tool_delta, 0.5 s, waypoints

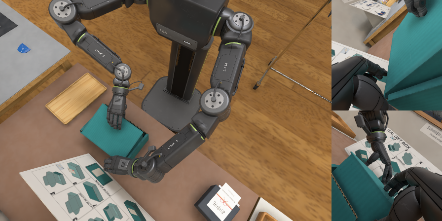R -142 753 290, -6 89 -45, -12 -46 -88, 54, tips 15 3 104, 17 71 105, 3 69 105, -11 64 102, -23 65 92. L -137 792 130, -23 97 5, 95 24 -22, 81, tips 13 9 104, 18 -84 106, 4 -86 106, -10 -86 102, -23 -85 87. Base. Camera 861, 5 91 42, 100 -6 0

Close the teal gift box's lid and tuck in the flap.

R505483508547500500505t498500500i500506500m500507500r500512500l500512499 L499587442520485480467t500485500i500520499m500523500r500523500l500519505 B500500500
